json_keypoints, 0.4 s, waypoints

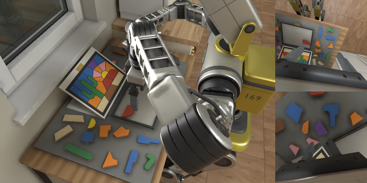R 440 -181 75, 0 0 -100, -95 31 0, 46. L 269 211 330, 0 0 -100, 0 100 0, 110. Base. Camera 132 637 839, 22 -63 -75, -94 -33 0
{"right": {"points": [439.6, -181.0, 195.1, 471.3, -191.4, 75.2, 408.3, -170.7, 75.1]}, "left": {"points": [268.7, 210.7, 450.1, 268.7, 275.6, 330.0, 268.7, 145.6, 330.1]}, "base": [0.0, 0.0, 0.000]}

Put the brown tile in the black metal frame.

{"right": {"points": [461.9, -215.3, 194.8, 495.1, -211.2, 74.9, 429.6, -221.1, 74.8]}, "base": [-0.2, 0.0, 0.000]}
